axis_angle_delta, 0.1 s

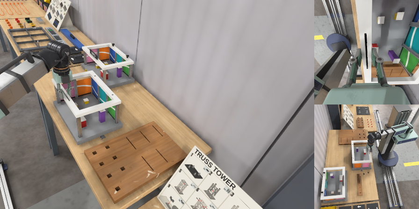R 225 -586 156, 0 0 -100, -20 -98 0, 25. Base. Camera -575 -186 805, 44 -66 -61, -75 -64 15

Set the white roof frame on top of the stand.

position: -0.1 0.1 -0.2; rotation: -0.98 0.22 -0.01 0.3; gripper: 1.6
base: 0.0 0.0 0.0
